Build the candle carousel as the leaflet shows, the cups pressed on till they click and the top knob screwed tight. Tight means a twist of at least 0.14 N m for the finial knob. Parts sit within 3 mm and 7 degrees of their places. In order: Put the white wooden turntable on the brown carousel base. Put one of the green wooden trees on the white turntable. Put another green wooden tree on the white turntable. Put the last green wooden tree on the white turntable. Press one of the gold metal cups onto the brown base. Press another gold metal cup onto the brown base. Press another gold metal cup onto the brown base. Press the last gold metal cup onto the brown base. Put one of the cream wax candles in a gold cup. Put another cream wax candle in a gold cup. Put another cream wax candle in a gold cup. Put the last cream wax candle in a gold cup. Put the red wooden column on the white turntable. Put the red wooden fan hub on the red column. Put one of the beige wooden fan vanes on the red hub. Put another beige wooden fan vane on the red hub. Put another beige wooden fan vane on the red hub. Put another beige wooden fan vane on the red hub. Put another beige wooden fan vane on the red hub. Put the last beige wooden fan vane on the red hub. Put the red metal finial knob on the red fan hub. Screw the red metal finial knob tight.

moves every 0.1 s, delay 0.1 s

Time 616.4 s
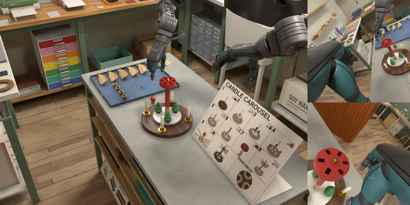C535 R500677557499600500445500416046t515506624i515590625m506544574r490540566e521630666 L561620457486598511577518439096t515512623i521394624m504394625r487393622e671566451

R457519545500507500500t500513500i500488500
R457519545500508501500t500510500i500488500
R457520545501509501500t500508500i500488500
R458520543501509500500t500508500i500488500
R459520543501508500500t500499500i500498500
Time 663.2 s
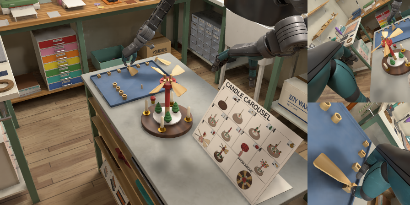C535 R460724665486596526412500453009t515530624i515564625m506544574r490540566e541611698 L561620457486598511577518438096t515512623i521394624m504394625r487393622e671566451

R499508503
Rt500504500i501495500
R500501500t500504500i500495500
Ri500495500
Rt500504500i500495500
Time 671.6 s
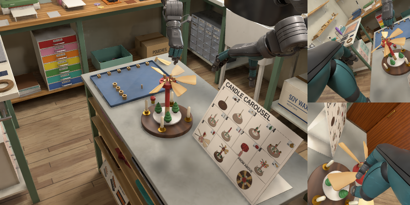C535 R521665567486599499522502402008t515530624i516564626m506543573r490540566e524621680 L561620457486598511577518439096t515512623i521394624m504394625r487393622e671566451

R493524557511466495500
R494524558511465496500
R494525559512465497500
R494526559512464499500
R494526559512464501500
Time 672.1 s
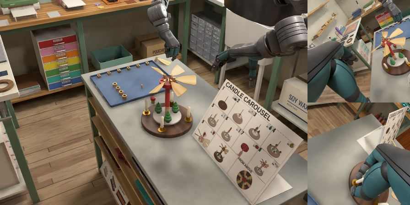C535 R518677597490599511573515433009t515530624i516564626m507544574r490540566e524605690 L561620457486598511577518439096t515512623i521394624m504394625r487393622e671566451

R495526559512465503500
R495526559512465504500
R495526558512465505500
R495526559511464507500
R495526560509464508500
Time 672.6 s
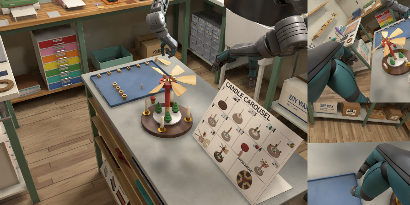C535 R515690628475595519596527492009t515530624i516564626m507544574r490540566e526601693 L561620457486598511577518439096t515512623i521394624m504394625r487393622e671566451

R496526561508465509500
R497526562507465510500
R497525563506465511500
R497525563504465511500
R496525563502467511500
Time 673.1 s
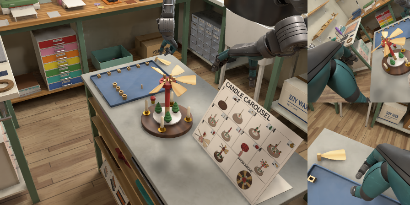C535 R512703659451587508576538552009t515530624i516564626m506544574r490540566e530590699 L561620457486598511577518439096t515512623i521394624m504394625r487393622e671566451

R496526562501470510500
R496526560500477508500
R496526554500483505500
R497524544500489503500
R498522532500494501500
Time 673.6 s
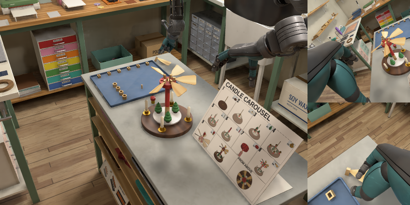C535 R509715688440578484538546580009t515530624i516564626m506544574r490540566e533584702 L561620457486598511577518439096t515512623i521394624m504394625r487393622e671566451

R500517520
R500513510
R500507503
R500503501500500501500
hold
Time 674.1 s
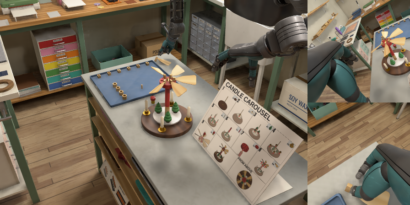C535 R509723698440577480533547582009t515530624i516564626m506544574r490540566e534589702 L561620457486598511577518438096t515512623i521394624m504394625r487393622e671566451

R500500500500500500500
hold
hold
R494505498
R489510497501500499500
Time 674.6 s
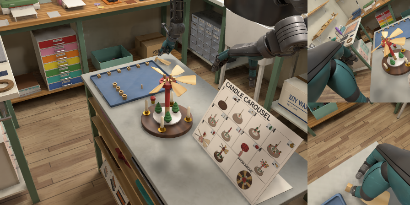C535 R509723698439577480532547582009t515530624i516564626m506544574r490540566e534589702 L561620457486598511577518438096t515512623i521394624m504394625r487393622e671566451

R488511496
R491509497t499504500i500494500
R495506498
Ri501494500
Rt500504501i501494500
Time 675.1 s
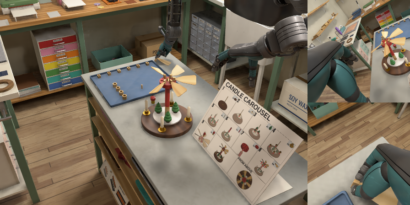C535 R504728697440578481533546583004t515533624i516560626m506544574r490540566e534594701 L561620457486598511577518438096t515512623i521394624m504394625r487393622e671566451

Ri501494500
Rt501504500i501494499
Ri500496499
R499499500t501508497i501493497m500500498r500500498
R499495500m500500497r500500497
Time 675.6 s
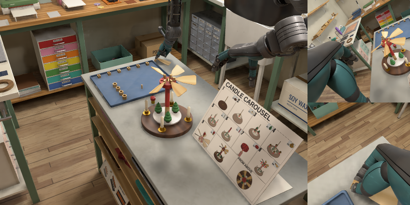C535 R504728696440578481533546583000t515535625i516555626m506544574r490540566e534594701 L561620457486598511577518438096t515512623i521394624m504394625r487393622e671566451

R499488498t500508498i501492498m500500497
R500479490500502500500m500500497r500500497
R500472479500504499500
R500470463501508498500t502507498m500500497r500500497
R500471450501513498500
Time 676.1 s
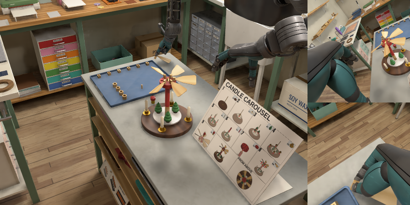C535 R504720692440578482535546582000t514536625i516554626m507544570r490541562e533587701 L561620457486598511577518439096t515512623i521394624m504394625r487393622e671566451

R501472441501521497500
R501473439502527495500m500500498r499501499
R501473437502532494500
R500474436501535493500
R499473437500536493500
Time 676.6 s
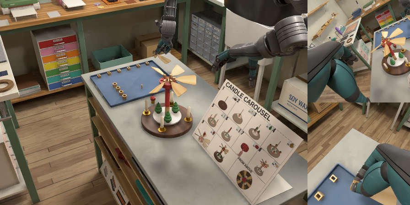C535 R504706665444582507567540563000t514536625i516554626m507544567r490541559e531591699 L561620457486598511577518438096t515512623i521394624m504394625r487393622e671566451

R498473438499536493500e484536477
R498474437499537493500
R497475436498537493500
R498475438497537493500
R498474440496537494500
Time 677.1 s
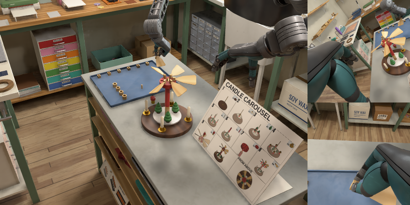C535 R505692634469588535595530509000t515536625i516554626m507544566r489541559e523609688 L560620457486598511577518438096t515512623i521394624m504394625r487393622e671566451

R498474442495536494500
R499475443495536495500
R499476444494536496500
R499476443493536497500
R498475444493536498500
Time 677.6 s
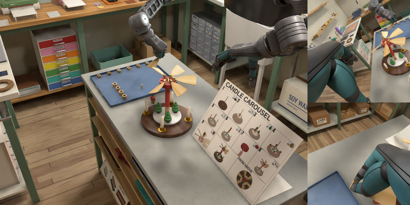C535 R505679604502593537582519447000t515536625i516554626m507544566r489541559e518619676 L561620457486598511577518438096t515512623i521394624m504394625r487393622e671566451

R498474444493537498500
R499474445493537499500
R501473444492536500500
R501473443493533502500
R501475442493530502500
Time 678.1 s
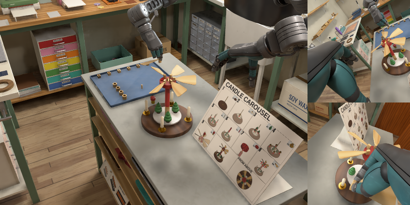C535 R505665574523596517533508406000t515536625i516554626m507544566r489541559e518624670 L561620457486598511577518438096t515512623i521394624m504394625r487393622e671566451

R501481442495524502500
R501490447496518502500
R501505458497511502500
R501517473498506502500
R501521487
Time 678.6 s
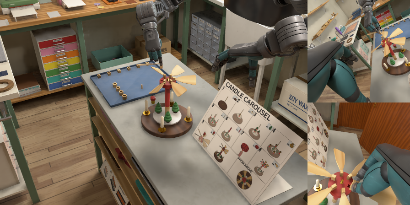C535 R505658546524597500496501400000t515536625i516554626m507544566r489541559e515631655 L560620457486598511577518438096t515512623i521394624m504394625r487393622e671566451

R501516495500501501500
R501509499
hold
hold
hold
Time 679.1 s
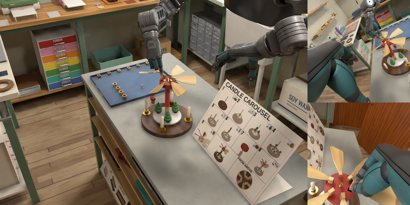C535 R506665543523597499493501400000t515536625i516554626m507544566r489541559e517634653 L561620457486598511577518438096t515512623i521394624m504394625r487393622e671566451

R500504500497502500500
R500508500494504501500
R500509501494505501500
R499507501496504501500
R499504501
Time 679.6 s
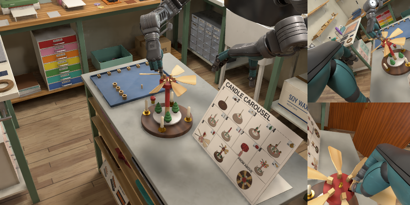C535 R506667543521597492488494401000t515536625i516554626m507544566r489541559e520635656 L561620457486598511577518439096t515512623i521394624m504394625r487393622e671566451

hold
hold
R501500500499500500500
R501501500
hold
hold
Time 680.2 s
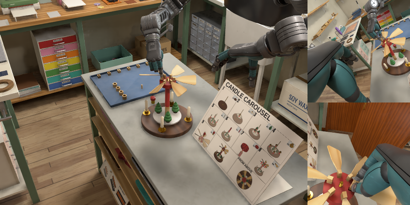C535 R506668543521597490487492401000t515536625i516554626m507544566r489541559e521636657 L561620457486598511577518439096t515512623i521394624m504394625r487393622e671566451

hold
R500501499
R500502499501500500500
R500504500
R500504500
R500504500
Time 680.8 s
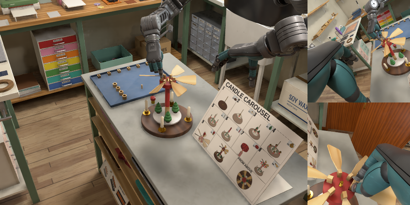C535 R506669543521597491487493401000t515536625i516554626m507544566r489541559e521636657 L560620457486598511577518438096t515512623i521394624m504394625r487393622e671566451

R500503500
hold
hold
hold
R500506501
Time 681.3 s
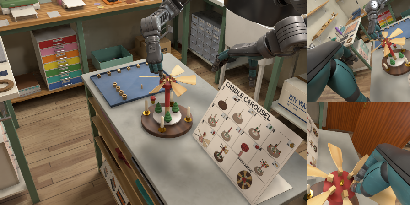C535 R506670543521597491487493401000t515536625i516554626m507544566r489541559e521636657 L561620457486598511577518438096t515512623i521394624m504394625r487393622e671566451

R500511501499499500500
R500509501
R500503500
Rt500507498
hold
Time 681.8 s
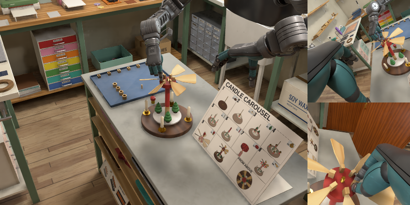C535 R506673543521597490488492401000t515536625i516554626m507544566r489541559e522637657 L560620457486598511577518438096t515512623i521394624m504394625r487393622e671566451

Rt500505499i501494498
Rt500502499i500498499
R500500500t501499500i500501500
R500499500t501497500i500503500
R500498500t500495500i499505500
R499497500t500493500i499509499m500499503r500499503
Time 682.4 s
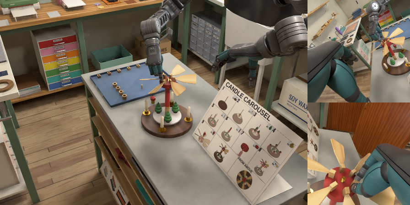C535 R506673543521597490488493401001t515534625i516556626m507544566r489541559e522637657 L561620457486598511577518438096t515512623i521394624m504394625r487393622e671566451

R499496500t500497499i499507499m500500505r500499505
R498491501t500501500i499503500m500500505r501499505
R497488501m500500505r501500504
R497490501t500502500i500499500m500500502
Rm500500502
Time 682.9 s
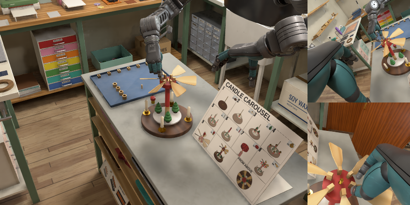C535 R505670543521597490488492401008t515531625i515563626m507543572r490540564e521636658 L561620457486598511577518439096t515512623i521394624m504394625r487393622e671566451

hold
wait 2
Rt500495501i500506501m499500504
Rt500482502i499521502m498505523
Rt500467501i505533501m497528544
Rt500464498i507534498m500552545
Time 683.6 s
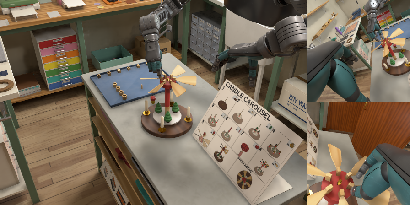C535 R505669543521597490488492401015t515526625i515569627m505543581r490541565e521636658 L561620457486598511577518438096t515512623i521394624m504394625r487393622e671566451

Rt500472497i506524497m501552528
Ri505512497m501538508
Rm501518500
hold
Ri500501500
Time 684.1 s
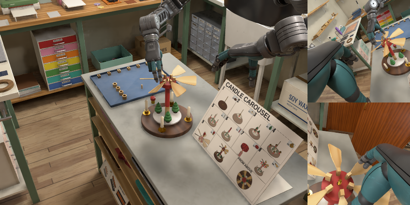C535 R505669543521597490488492401096t515489623i524605624m506603625r490541565e521636658 L561620457486598511577518438096t515512623i521394624m504394625r487393622e671566451

hold
hold
hold
hold
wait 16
R499483501500501500500t500517501i500488501m500488500
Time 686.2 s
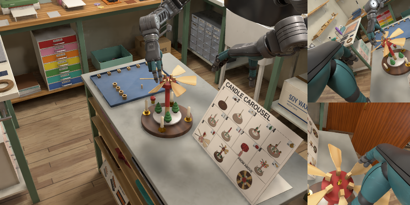C535 R505669543521597490488492401096t515488623i524606624m506606625r490541565e521636658 L561620457486598511577518438096t515512623i521394624m504394625r487393622e671566451

R498465503500501501500
R494449504500502502500t500515501i500487500m500488500
R492444505501504502500t500513500i500489500m500488500
R489446505502505502500t500515500i500488500m500488500
R487456506502505502500i500488500m500488500
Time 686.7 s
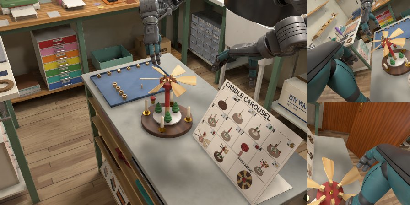C535 R502648545518598490483493402064t515509624i523588625m506589625r490541565e516631658 L561620457486598511577518439096t515512623i521394624m504394625r487393622e671566451

R483477507501505502500t500504500i500489500m500488500
R480500509501505502500t500502500i500495500m500495500
R475526513502506502500t500501500i500496500m500495500
R472545517502507503500t500503500i500499500m500499500
R474556520502508504500t500501500i500498500m500498500
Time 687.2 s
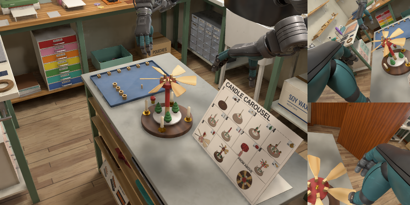C535 R491646550513599491474495404043t515518624i523576625m506576625r490541565e513626660 L560620457486598511577518439096t515512623i521394624m504394625r487393622e671566451

R479558522502508504500t500503500i500497500m500498500
R485559524503508504500t501500500i500499500m501500500
R492559526503508504500t500499500m501500500
R500560529503508503500t500499500
R507559530503508503500
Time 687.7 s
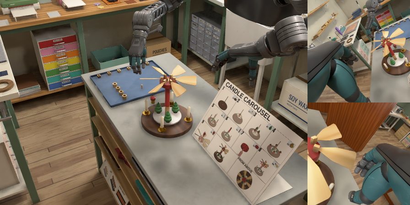C535 R483676562506600494461497408040t515519624i523574625m507575625r490541565e522630670 L560620457486598511577518439096t515512623i521394624m504394625r487393622e671566451

R515557530503509504500
R521554529503508504500
R525551528503507503500
R524548525502506502500
R519543516501504501500
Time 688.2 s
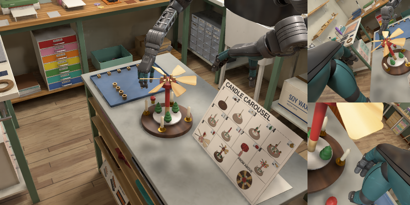C535 R492704578500600499449499414041t515519624i523574625m507575625r490541565e536633679 L560620457486598511577518439096t515512623i521394624m504394625r487393622e671566451

R512537509
R505526504
R502517502
R500508500
R500503500
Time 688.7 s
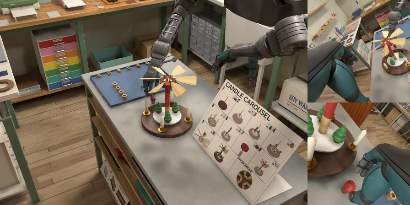C535 R497719581500600499447500415041t515519624i523574625m507575625r490541565e543637679 L561620457486598511577518438096t515512623i521394624m504394625r487393622e671566451

hold
hold
R499508499
R499517499501501500500
R500519499
R500514500t500506500i500494500m499494500
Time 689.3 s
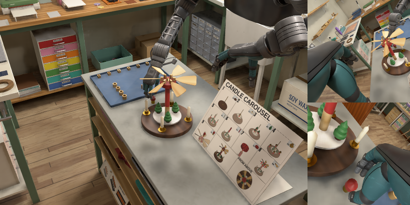C535 R496723581500600500446500416041t515519624i523574625m507575625r490541565e544639677 L560620457486598511577518439096t515512623i521394624m504394625r487393622e671566451

R500508500t500502500i500499500m499499500
R500505500t500506499i500497499m500497499r500500499
Rt500504500i500495500m500495500r500500501
Ri500496500m500495500
Ri500496501
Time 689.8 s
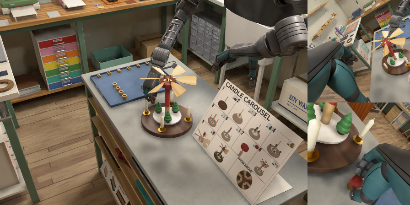C535 R496727581500600500446500416031t515524624i523570625m506571625r490541565e545641675 L561620457486598511577518438096t515512623i521394624m504394625r487393622e671566451

Rt500503500i500495500m500495500
Rt500504500
R500499500t500501500i500498499
R501494500t500505499i500497499m500500499r500500499
R501487501500499500500t501511497i499495498m500498498r500500497
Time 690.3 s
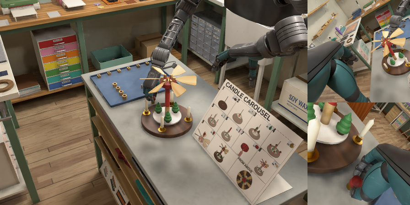C535 R496727581500600500446500416024t515526625i524565626m506564625r490541566e545641675 L561620457486598511577518439096t515512623i521394624m504394625r487393622e671566451

R500476501500497500500t501515496i499493498m500496498
R501468504500495500500m500495498r500500497
R505472514500491500500i499492498m500494498r500500497
R511482526500485500500
R513485531500478500500r500500497
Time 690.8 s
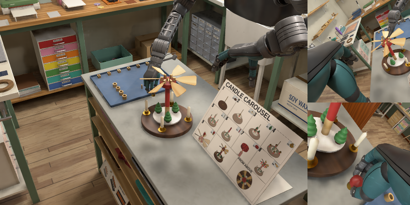C535 R498715583499600500452500412021t515529624i524565625m506565625r490541562e541633682 L561620457486598511577518439096t515512623i521394624m504394625r487393622e671566451

R512482530500473500500r500500497e466443520
R509478526500471499500e468446513
R505473518500470499500r500501497
R503469508500468499500
R502465502500466499500
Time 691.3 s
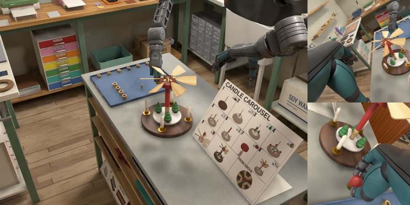C535 R503705597499600501496501400021t515528624i524564625m506564624r490541558e528608692 L560620457486598511577518439096t515512623i521394624m504394625r487393622e671566451

R502457499500459499500t502513496r499501499
R501447498499452499500
R500442498499447499500
R499441498500446499500e478504479
R499442496500446500500
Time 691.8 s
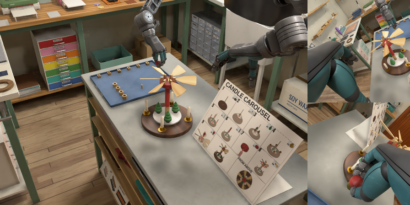C535 R504682598499600499566500425021t515528624i524565625m506564624r490542556e522604689 L560620457486598511577518438096t515512623i521394624m504394625r487393622e671566451

R498443493500446500500
R502451481501446499500
R504459467501446499500e464517434
R508473453501446500500e461504423
R509485447501446501500e461485417
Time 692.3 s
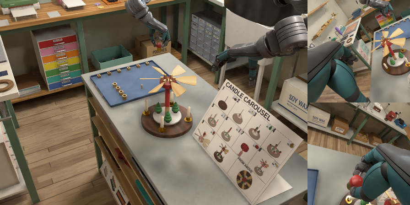C535 R505656591500600498600500510021t515528624i524565625m506564624r489542556e507610669 L561620457486598511577518438096t515512623i521394624m504394625r487393622e671566451

R510495443501446500500e466469414
R510499443500447500500e475458413
R511501443500448500500e486451415
R513503444500451500500e498448416
R512505448500461500500e509455424
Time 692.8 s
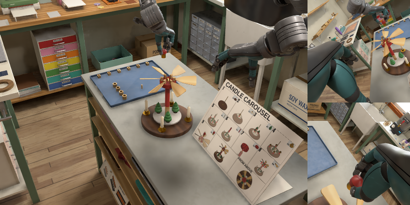C535 R510653562501600500550500587021t515528624i524565625m506564624r489542556e492594625 L560620457486598511577518438096t515512623i521394624m504394625r487393622e671566451

R510508455500472500500e515465438 Le501502500
R507515469499483500500e514482458
R504521484499491500500e509500478
R501519494499496500500e504509492
R500515498
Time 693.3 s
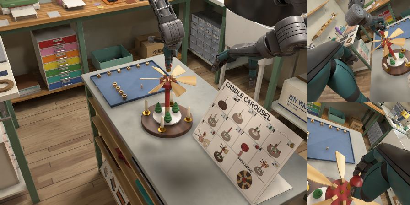C535 R514659543501600501506499600021t515528624i524565625m506564624r489542556e497580597 L560620457486598511577518438096t515512623i521394624m504394625r487393622e671566451

R499508500
R499503500
hold
hold
R500503500500500501500
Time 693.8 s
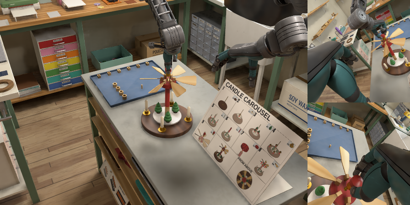C535 R514663542501600500505500600021t515528624i524565625m506564624r489542556e498583597 L561620457486598511577518438096t515512623i521394624m504394625r487393622e671566451

R500505500
R500506500501500501500
R499504499
hold
hold
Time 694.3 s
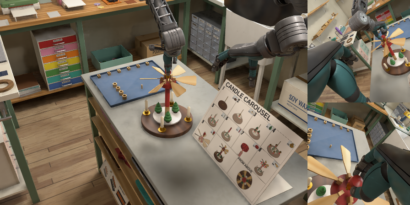C535 R513665542500600501505499600021t515528624i524565625m506564624r489542556e498584596 L561620457486598511577518439096t515512623i521394624m504394625r487393622e671566451

hold
R500502500
R500504500
R500505500
R501505500
R501505500
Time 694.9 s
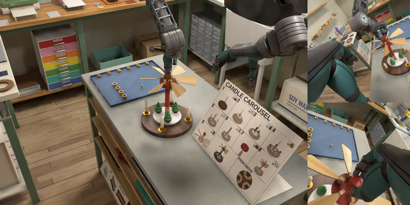C535 R513667542500600501505499600021t515528624i524565625m506564624r489542556e499585595 L561620457486598511577518439096t515512623i521394624m504394625r487393622e671566451

R501506500
hold
hold
R500501500
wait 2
R500499500499500500500
R500498500499501500500
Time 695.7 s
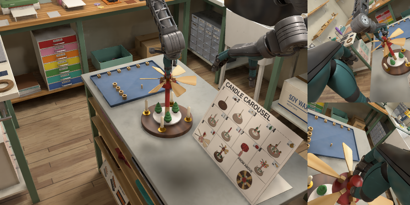C535 R513668542500600501504499600021t516529624i524565625m506564625r489542556e499586595 L560620457486598511577518438096t515512623i521394624m504394625r487393622e671566451

R499498500499508500500
R499498500500516500500
R500499500500527500500e497504507
R500499500500535500500
R500499500500545500500
